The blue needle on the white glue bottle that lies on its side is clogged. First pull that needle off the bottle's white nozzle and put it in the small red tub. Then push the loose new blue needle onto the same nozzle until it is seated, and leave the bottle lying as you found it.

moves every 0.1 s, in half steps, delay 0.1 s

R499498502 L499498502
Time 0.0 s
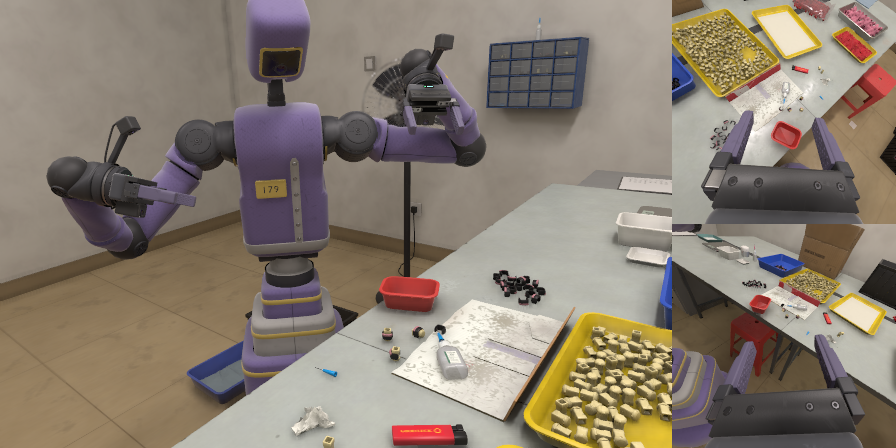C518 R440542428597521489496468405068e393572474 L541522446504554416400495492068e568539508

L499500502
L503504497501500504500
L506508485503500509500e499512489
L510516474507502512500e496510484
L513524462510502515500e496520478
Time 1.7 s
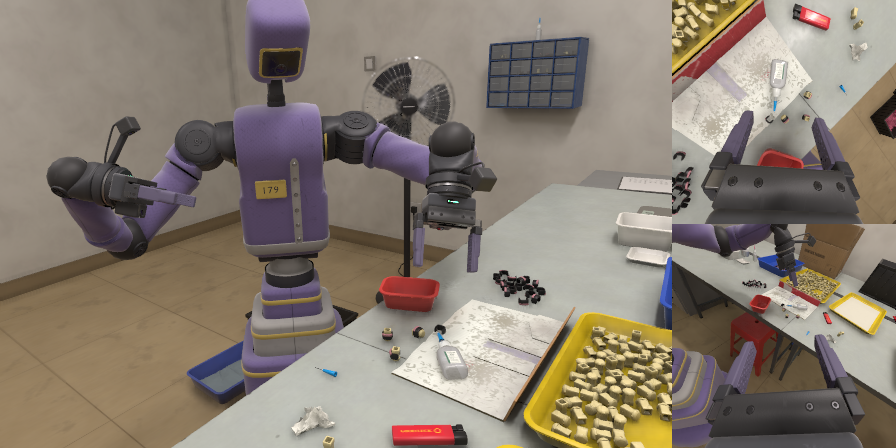C518 R440543429597521489496469405068e393572474 L536568406488588454401485497068e556549477

L495526490506504487500e483496478
L499514498504502493500e489498486
hold
hold
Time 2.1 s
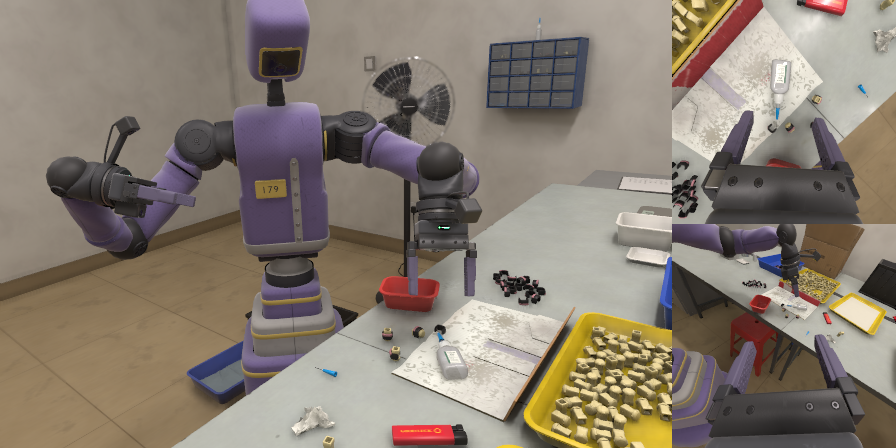C518 R440543428597521489496469405068e393572474 L535575402495591459400495500068e553548473

L499498502
hold
R501500502
R510502501502502501500 L499500502502500499500
R523504499506506500494 L500504500502500499494
R537510496513510500500 L500506500505500497500
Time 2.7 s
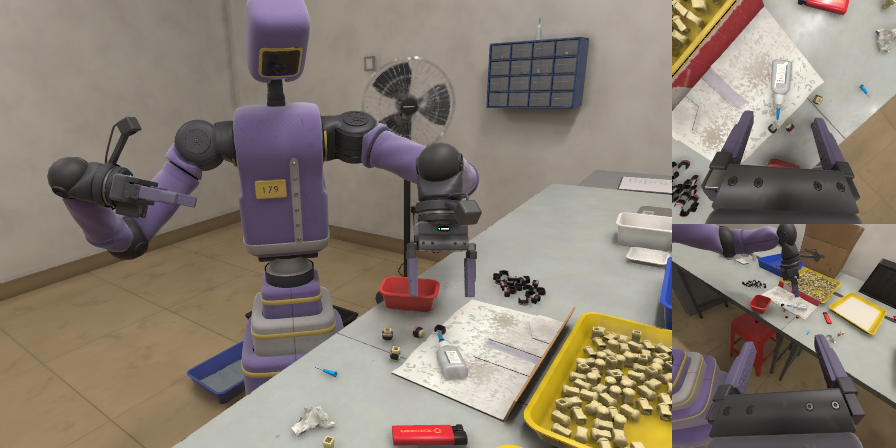C518 R441543428597521489496469405068e393572474 L535575402496592460400495500068e553548473

R548516493516512501487 L501508502510498495487
R564522488522516502500 L500512500512498493500
R575526485527518502494 L501516498512498493491
R579526488527520502500 L501516498515498492500
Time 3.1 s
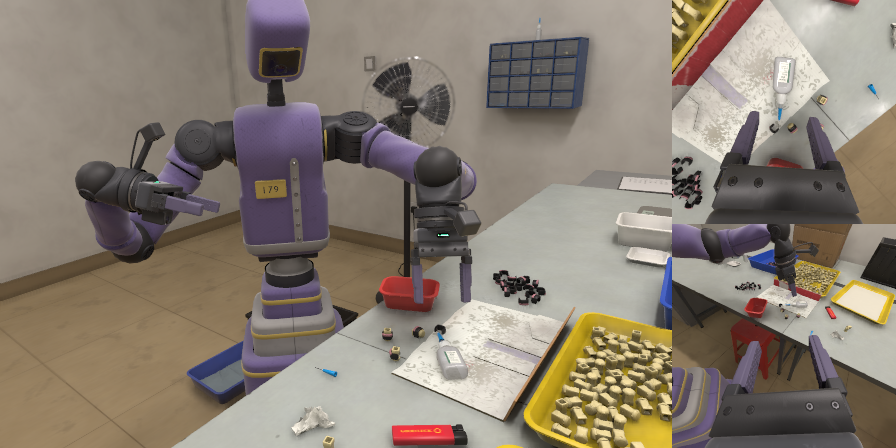C518 R452547426595524482487482403055e396574473 L535577402499594467400499498055e551547470

R580528490527522502493e543516481 L502516499517498491493
R581528488527522500500 L501516498517498491500
R584526485527520500493 L501514498515498490494
R581524486527520502500 L502514501513498491500
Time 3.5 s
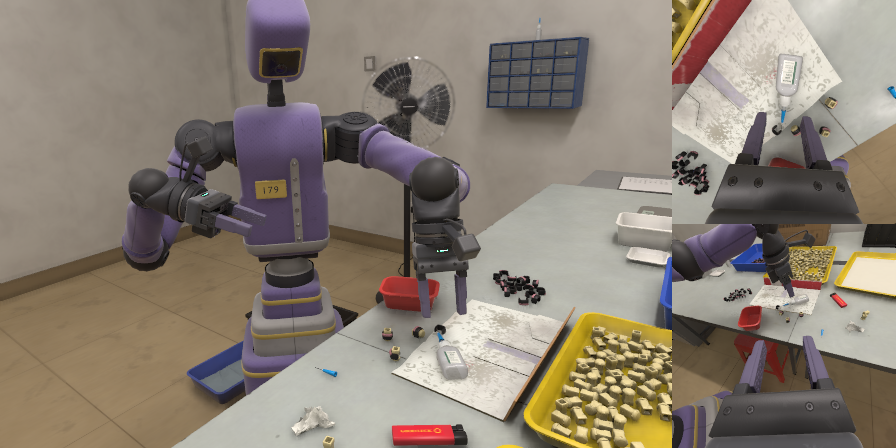C518 R471553423592530474472502404042e404577470 L535581400506598479400505497039e545546464

R579524492529522502494 L501512502512498493496
R581524495529522502500 L499508504510500495500
R579526492527520502493 L498506501507500496500
R576530489527520502500e579504494 L499506502506498495500
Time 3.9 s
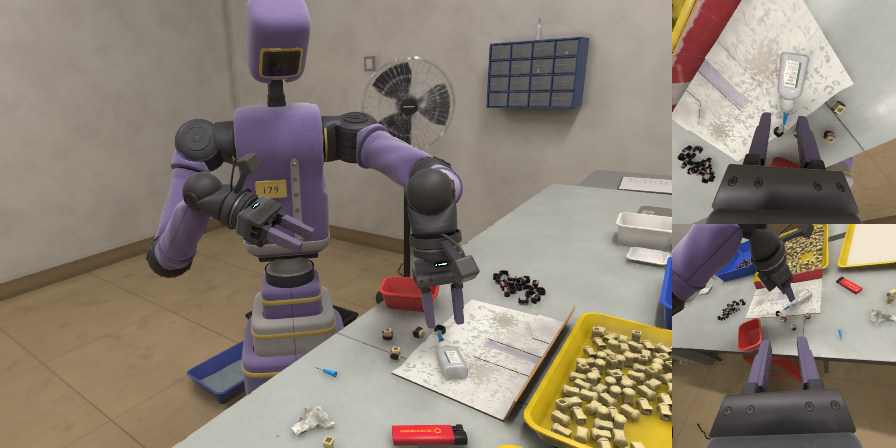C518 R489559420587537467457522412029e418579465 L536584400511599489401511497029e541545461

R572532490529522502496 L499504502505498497497
R566532488527520502500 L497502503502500499507
R558532486525518501500 L497500503502500499500
R547530489521518500500
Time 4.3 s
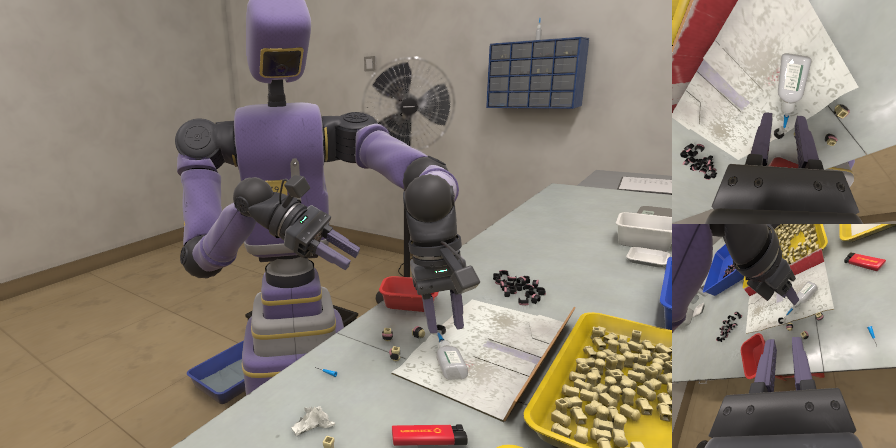C518 R506566417581546463445538426018e435579464 L536586399513599493401513497026e538544459

R535526494516514501496
R525522495515510500500 L496498505
R518516495512508501500e516490494 L496498505
R511510497508506500500e505488489
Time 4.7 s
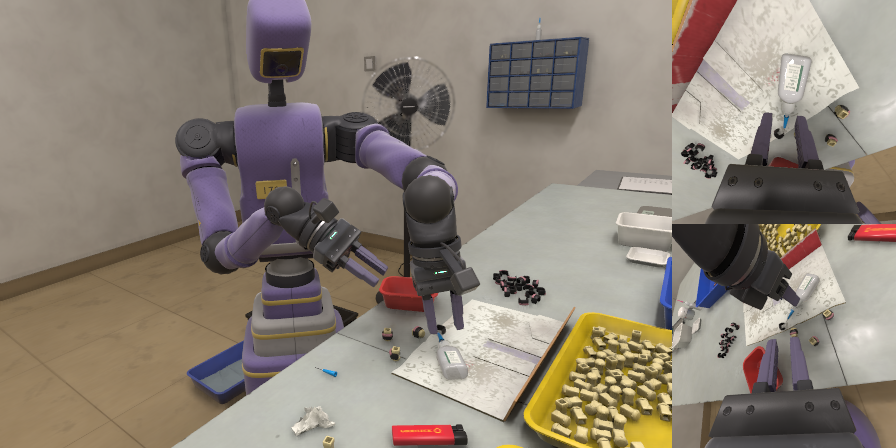C518 R515572414577551462438548438014e443577465 L536586399514599494401513497026e537544458

R506506500504504499500e498492491
hold
hold
hold
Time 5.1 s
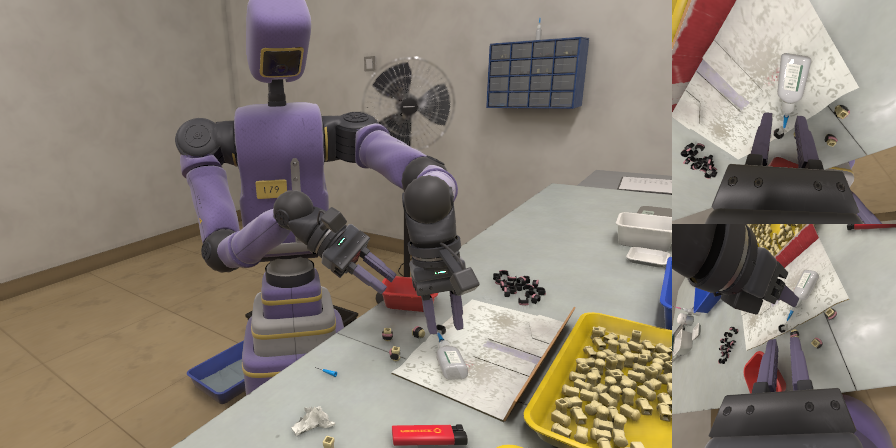C518 R517574413576553462436550442014e443576463 L536586399514599494401513497026e537544458

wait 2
R497498503 L496496507
L495496509
R497496503
hold
R497498503
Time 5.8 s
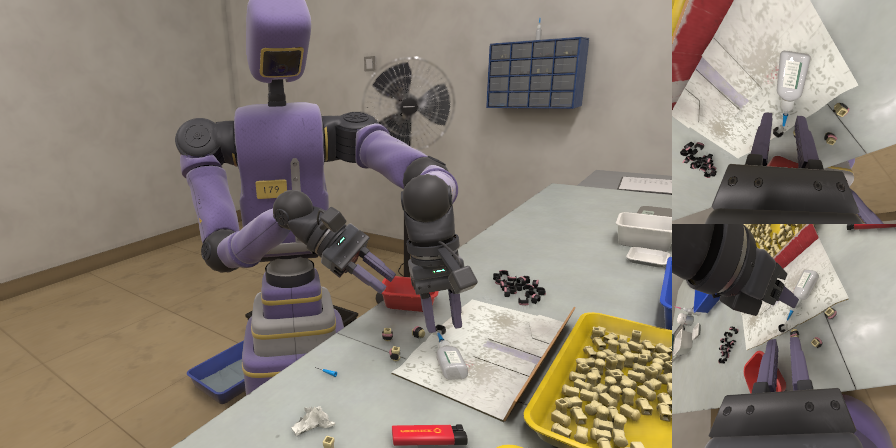C518 R517574414576553462436550442014e443576463 L535586400514599494401513497026e538544459

hold
L497504503
L499512502
R498498501 L500522500
L498530499
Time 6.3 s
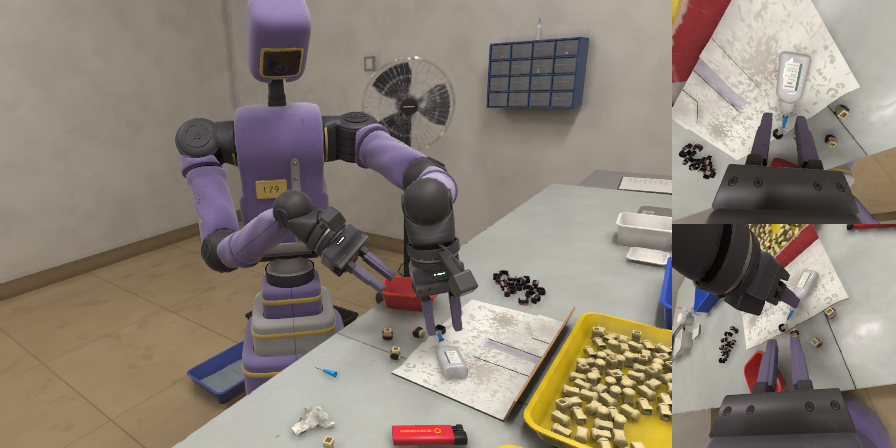C518 R517574414576553462436550442014e443576464 L536587400514599494401513497026e537545459

L498526501499500498500
L499516504
L498508506
hold
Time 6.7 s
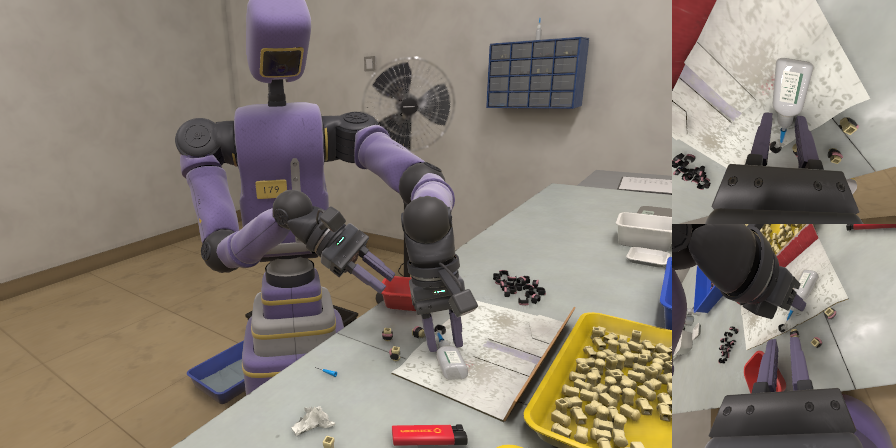C518 R517574414576553462436550442014e443576463 L536593399515599493401514497026e536547459

hold
L497496503500500500474
hold
hold
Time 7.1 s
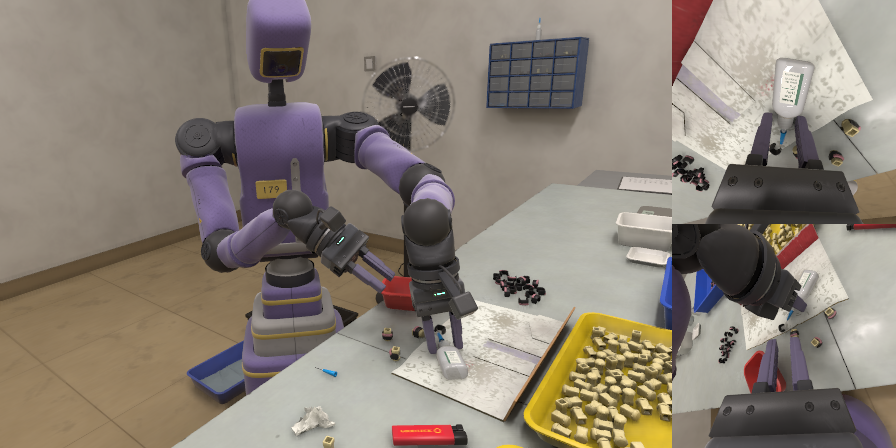C518 R517574414576553462436550442014e443576463 L536594399514599493401514497026e536547459

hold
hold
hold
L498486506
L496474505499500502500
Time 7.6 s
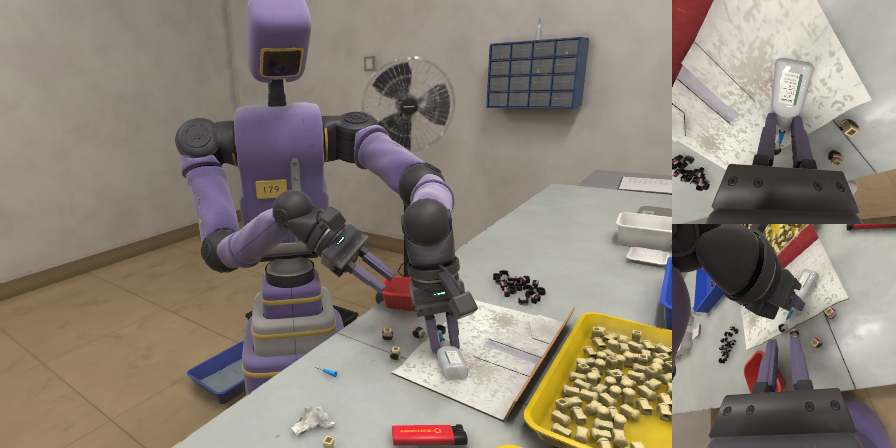C518 R517574414576553462436550442014e443576463 L536593399514599494401514497017e536547459

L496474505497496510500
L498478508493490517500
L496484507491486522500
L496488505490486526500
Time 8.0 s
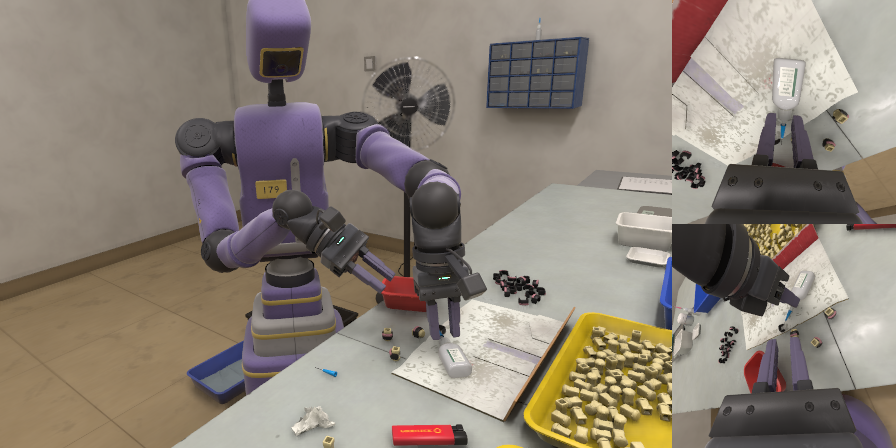C518 R517574414576553462436550442014e443576463 L536588399506599490400505491017e539546460

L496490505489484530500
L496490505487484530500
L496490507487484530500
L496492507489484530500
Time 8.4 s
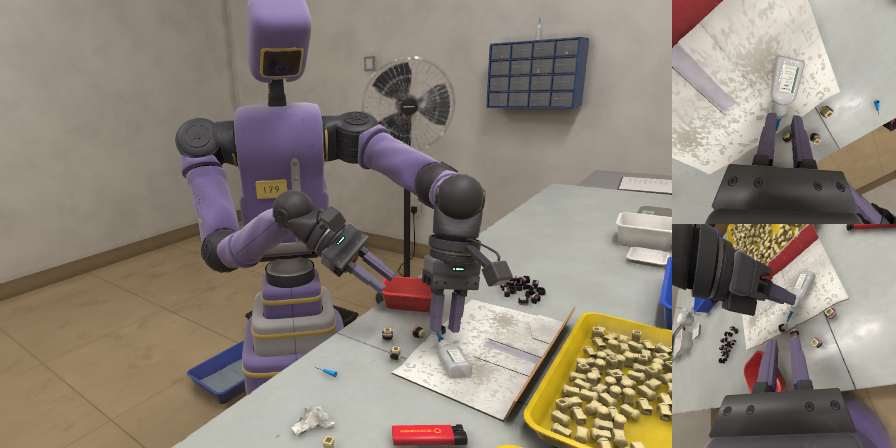C518 R517574414576553462436550442014e443576463 L535586400485597481404482480017e544548464

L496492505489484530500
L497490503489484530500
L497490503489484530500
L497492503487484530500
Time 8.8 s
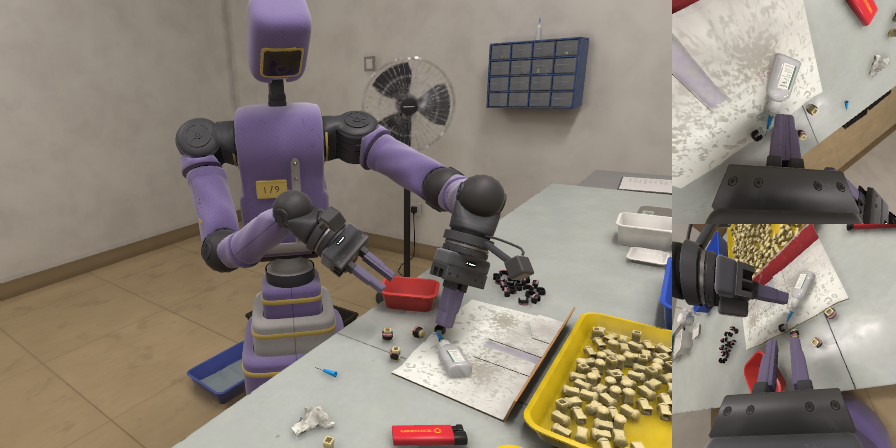C518 R517574414576553462436550442014e443576463 L535585400466589470414458471000e549552470

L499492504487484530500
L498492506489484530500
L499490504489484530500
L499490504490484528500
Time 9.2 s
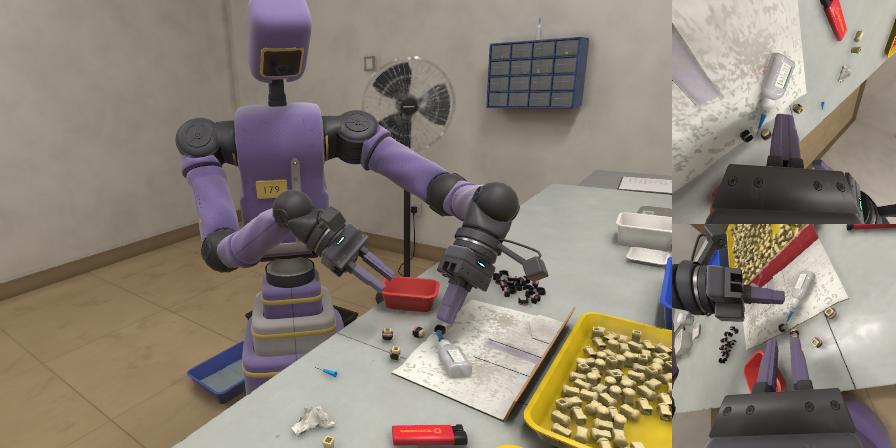C518 R517574414576553462436550442014e443576463 L535583400452576457431437466000e552556476

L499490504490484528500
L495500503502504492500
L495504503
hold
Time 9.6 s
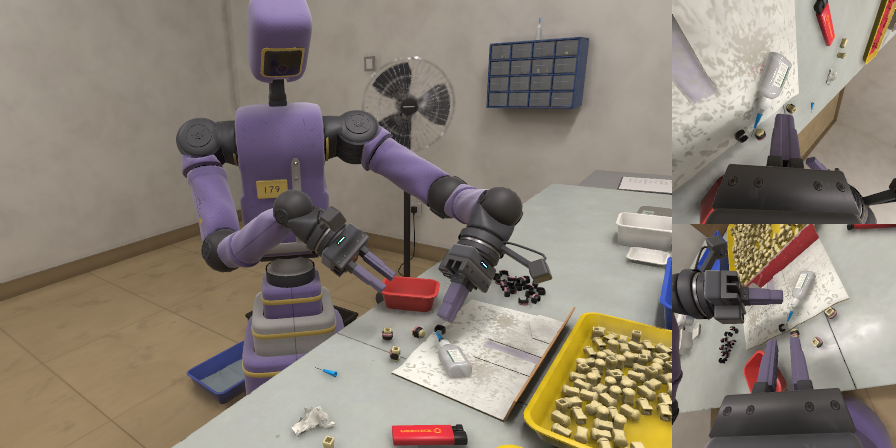C518 R517574414576553462436550442014e443576463 L535583400449572453436432465000e553558479

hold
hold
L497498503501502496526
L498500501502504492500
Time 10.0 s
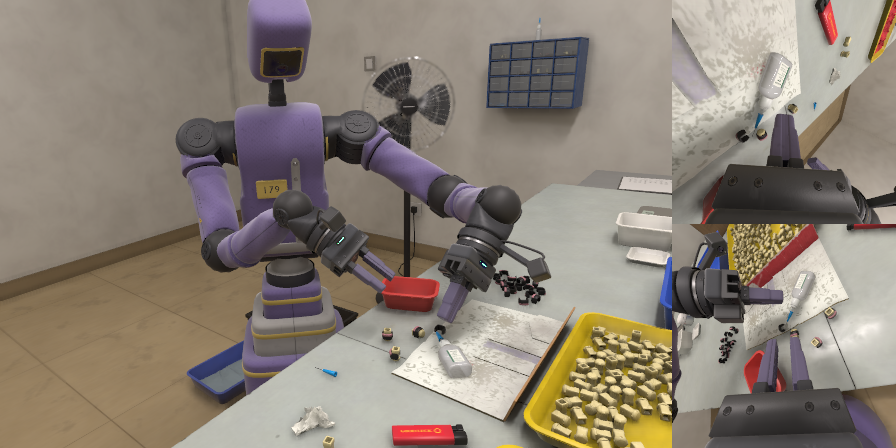C518 R517574414576553462436550442014e443576463 L535583400450573454435433465000e552557478

L498500501505506489500
L497502503506508485500
L497504503508512479500
L495504503512514474500
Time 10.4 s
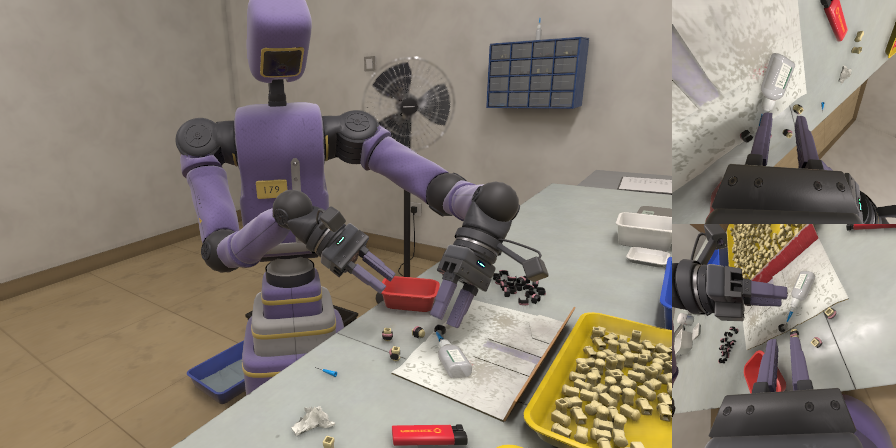C518 R517574414576553462436550442014e443576463 L535584400455580460426441466026e552556475

L495504503512514472500
L497504503512514472500
L499502504512514472500
L499502504512514472500
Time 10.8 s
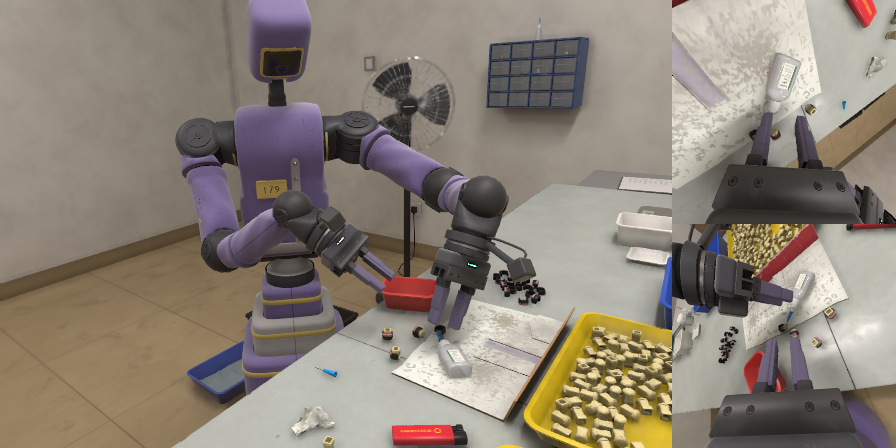C518 R517574414576553462436550442014e443576463 L535585400469591473413461471026e548552470

L499502504510514472500
L499502504510514472500
L497500503512514472500
L497500503511514476500
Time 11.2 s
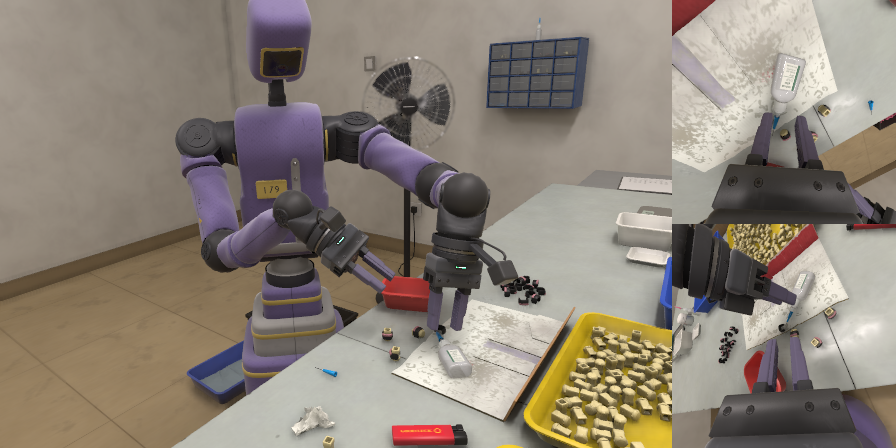C518 R517574414576553462436550442014e443576463 L535586400487598484404483478026e544548465

L499500504508512479500
L499500504508508481500
L498500501506506485500
L497500503503506488500
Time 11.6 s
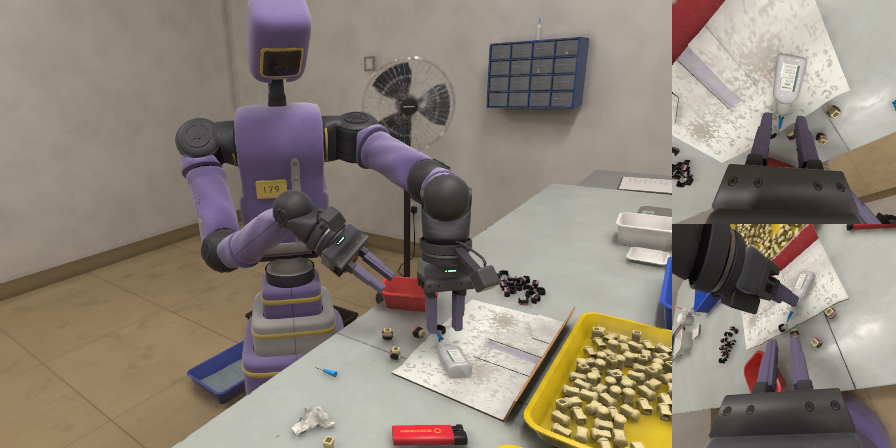C518 R517574414576553462436550442014e443576463 L535587400501600492401500486026e540546460

L498498506502504492500
L498498506501502496500
L497498503501502498500
hold
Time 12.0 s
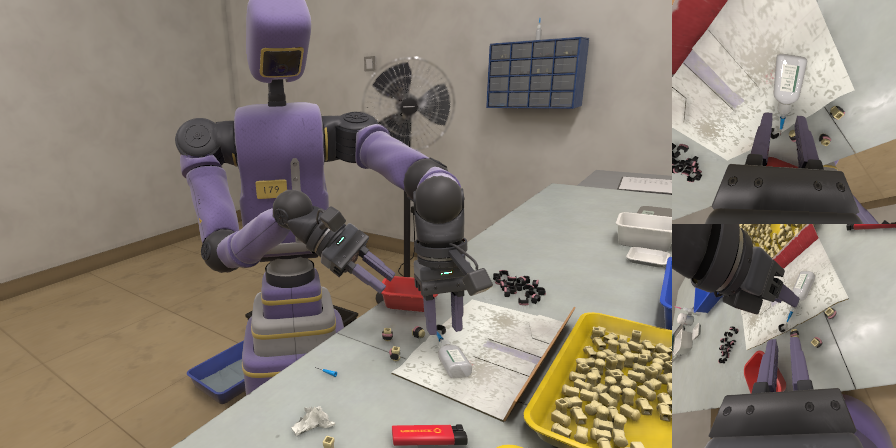C518 R517574414576553462436550442014e443576463 L535587400506600494401505489026e538545459

hold
hold
L499508504
L499518504500500500503
L499524504
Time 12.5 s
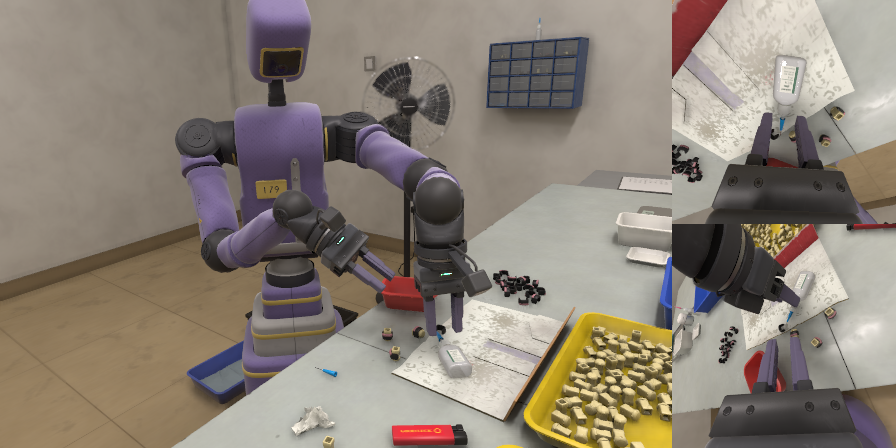C518 R517574414576553462436550442014e443576463 L535588400506600494401505489026e538545459

L499526504
L496522505501500498496
L496512505
L499504504
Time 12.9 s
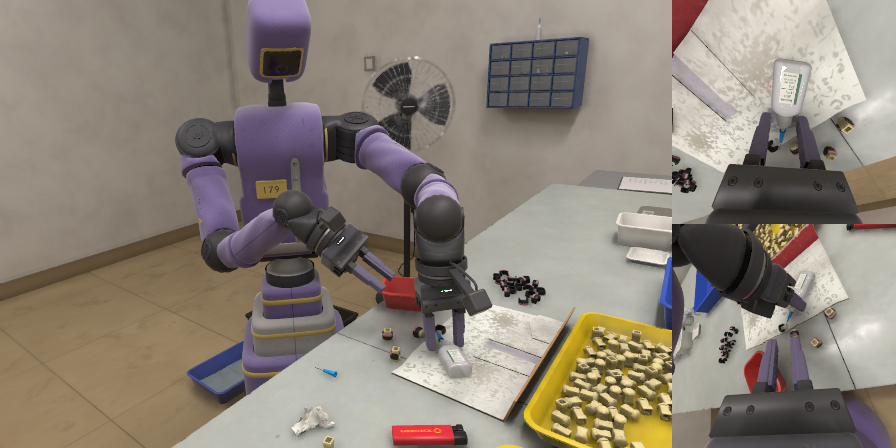C518 R517574414576553462436550442014e443576463 L536594399506600494401505489029e537548459

L499500504498500499506
hold
L496496505500500500490
L496498505500500500475
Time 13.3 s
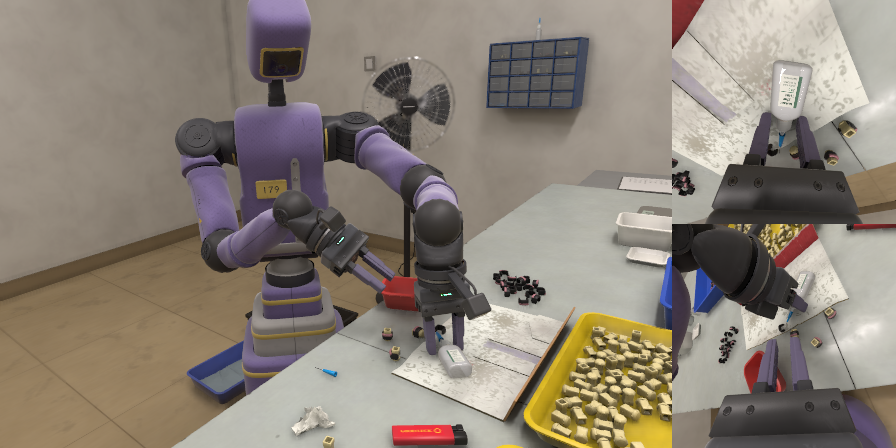C518 R517574414576553462436550442014e443576463 L536594399507600494401506489025e537548459

hold
L498498506
hold
hold
L496492505499500502500
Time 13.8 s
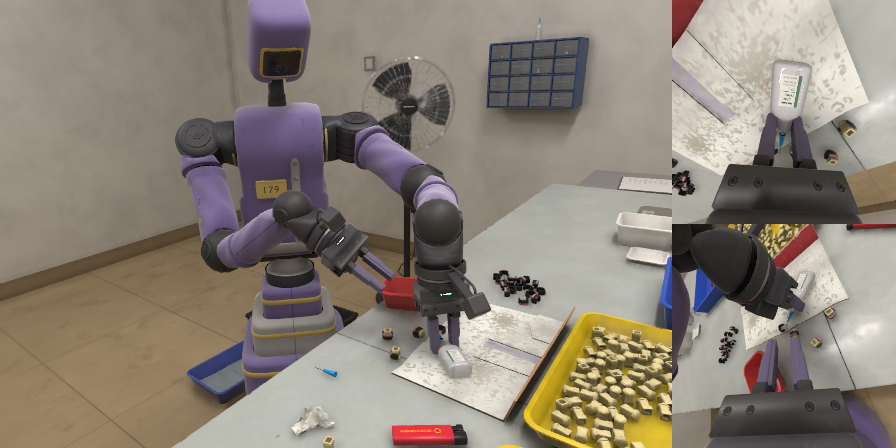C518 R517574414576553462436550442014e443576463 L536594399506600494401506489016e537548459

L496486505498498506500
L497480503495496509500
L497476503495494509500
L496478505495494509500
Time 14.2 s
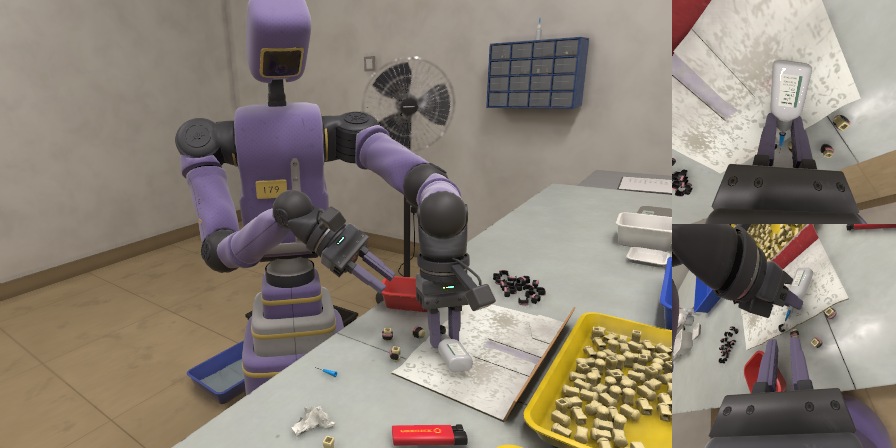C518 R517574414576553462436550442014e443576463 L535591399502600491401501487016e538548460

L494480505498496508500
L497486503498498506500
L497490503
hold
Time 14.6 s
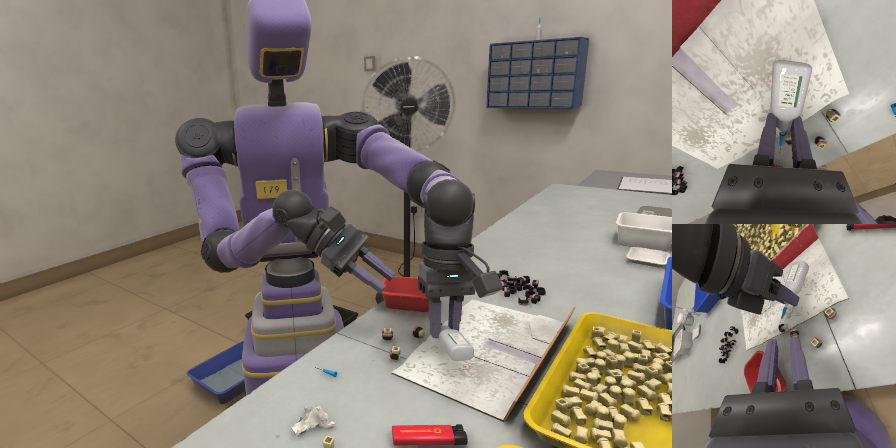C518 R517574414576553462436550442014e443576463 L535588399497599490401495484016e540547461

hold
hold
L497496503497498503500
L497496503496494507500
L498496506494492513500
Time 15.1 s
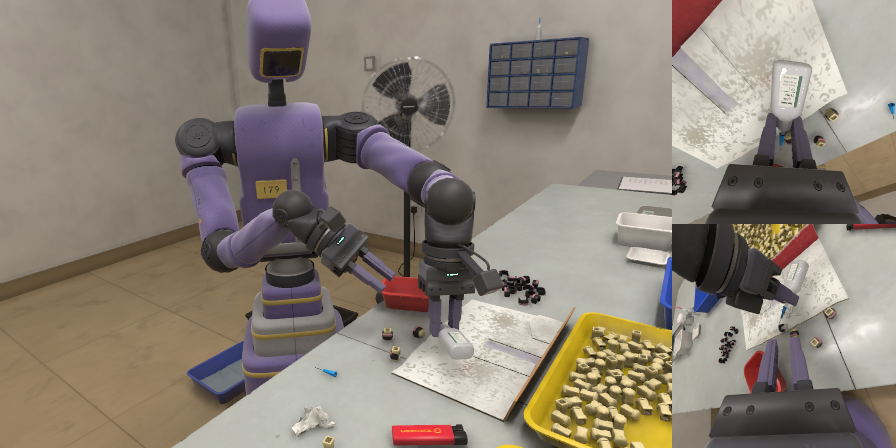C518 R517574414576553462436550442014e443576463 L535588399496599489402494484016e540547461

L498494506492490519500
L496494505489488524500
L494494505488486528500
L498490506487484530500
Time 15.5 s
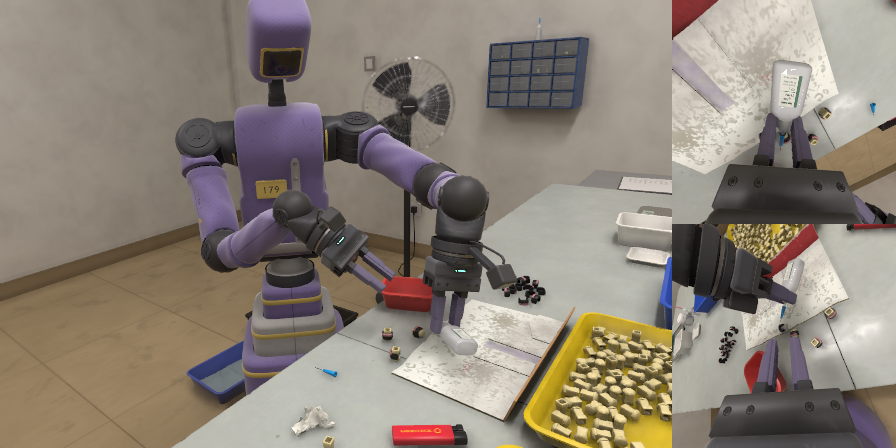C518 R517574414576553462436550442014e443576463 L535587399483597482405479477016e544549464

L499490504487484530500
L497490503487484530500
L496490505487484530500
L498490506485484529500
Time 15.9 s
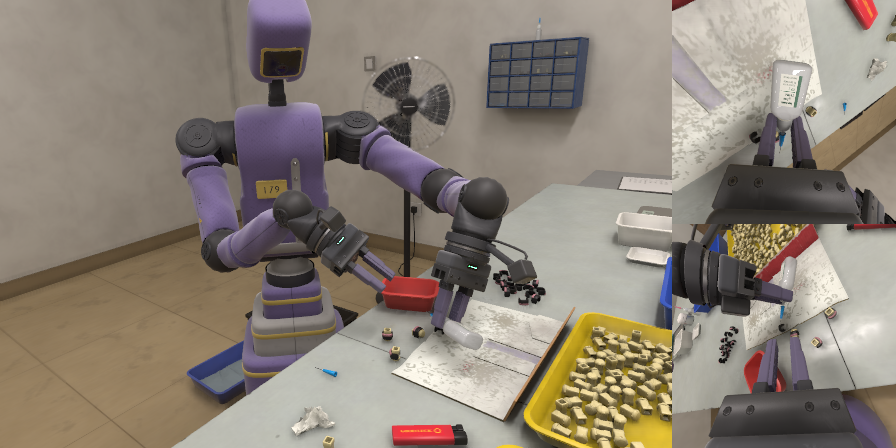C518 R517574414576553462436550442014e443576463 L535585400465589469416456469016e548553470

L499490504485484529500
L499490504487484530500
L499490504487484530500
R502500499501500496500 L499488504487486530500
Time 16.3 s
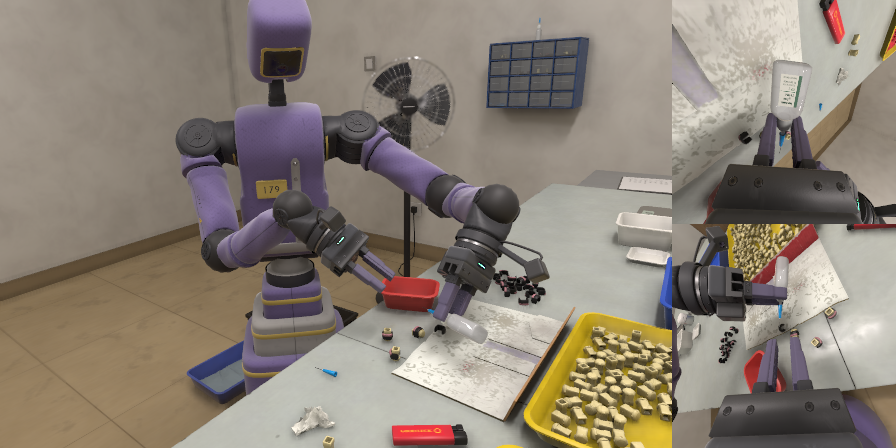C518 R517574414576553462436550442014e443576463 L535583400451575455433435465016e552557477

R510502495504500493500 L499490502488486528500
R517504491508502488500e509490492 L501492502489488522500
R525506487511502484500e508486486 L501492504490490518500
R532508482511502483500e515482486 L499492504493490517500
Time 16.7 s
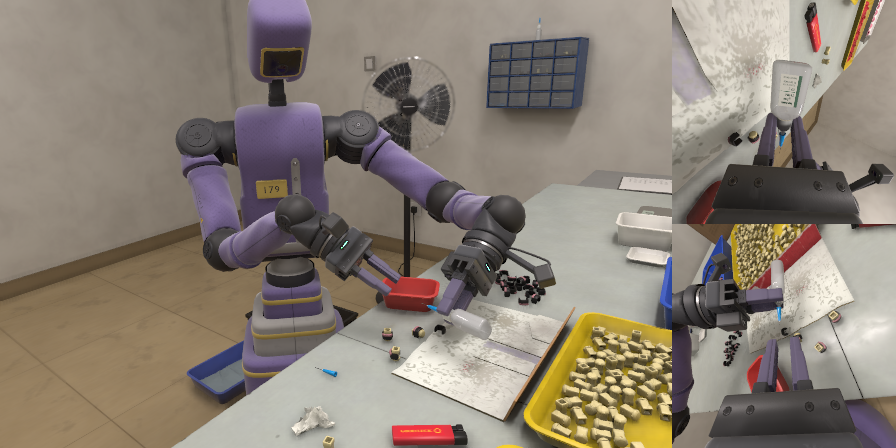C518 R520575412578550463438556445014e444575463 L536582400443559443451420465016e552561482

R535508481511502483500e519480487 L499494504494492513500
R531512486507502490500e515476484 L497496503496496507500
R528512491502502494500e513476483 L497496503498498506500
R518510495e510480486 L497498503
